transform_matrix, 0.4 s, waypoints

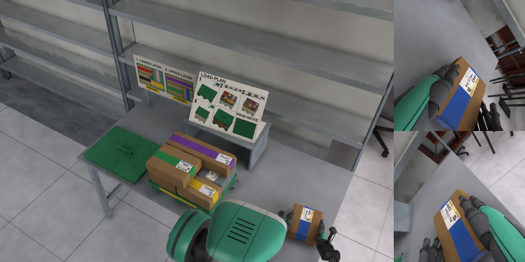R 560 -104 89, 24 93 -28, 80 -35 -49, 34, tips 56 104 74, 27 148 91, 4 158 97, -17 149 93, -40 126 81. L 552 -94 89, 51 -81 -28, -64 -58 50, 34, tips 56 -104 74, 27 -148 91, 5 -158 97, -17 -149 93, -40 -126 82. Base. Camera -472 -202 1643, 59 41 -70, 55 -84 -3
right matrix: 0.554 0.797 0.238 0.560 0.108 -0.353 0.929 -0.104 0.825 -0.489 -0.282 0.089; gripper: 0.034; thumb: 0.056 0.104 0.074; index: 0.027 0.148 0.091; middle: 0.004 0.158 0.097; ring: -0.017 0.149 0.093; little: -0.040 0.126 0.081
left matrix: 0.568 -0.642 0.515 0.552 0.074 -0.583 -0.809 -0.094 0.819 0.498 -0.284 0.089; gripper: 0.034; thumb: 0.056 -0.104 0.074; index: 0.027 -0.148 0.091; middle: 0.005 -0.158 0.097; ring: -0.017 -0.149 0.093; little: -0.040 -0.126 0.082
base: 0.000 0.000 0.000

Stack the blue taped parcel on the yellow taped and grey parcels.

right matrix: 0.560 0.799 0.219 0.555 0.095 -0.324 0.941 -0.092 0.823 -0.507 -0.257 0.093; gripper: 0.019; thumb: 0.056 0.104 0.075; index: 0.027 0.142 0.099; middle: 0.004 0.151 0.104; ring: -0.018 0.143 0.099; little: -0.040 0.123 0.085
left matrix: 0.567 -0.661 0.491 0.550 0.085 -0.546 -0.833 -0.104 0.819 0.514 -0.254 0.094; gripper: 0.019; thumb: 0.056 -0.104 0.075; index: 0.027 -0.143 0.097; middle: 0.004 -0.152 0.104; ring: -0.018 -0.144 0.098; little: -0.040 -0.122 0.087
